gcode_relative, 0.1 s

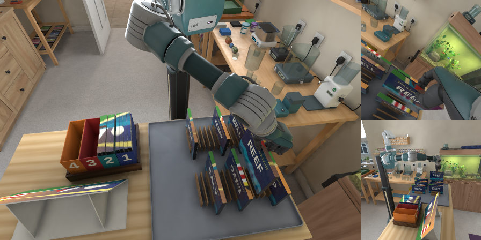R 677 -64 286, -1 -1 -100, 27 96 -1, 8, tips 16 36 123, 23 59 124, 7 59 125, -9 40 58, -21 40 53. Base. Camera 856 -416 757, -60 27 -76, 40 92 1

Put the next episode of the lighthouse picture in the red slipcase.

G91 G1 X-16.0 Y-21.6 Z5.5 A0.0 B0.0 C0.0 S0.0
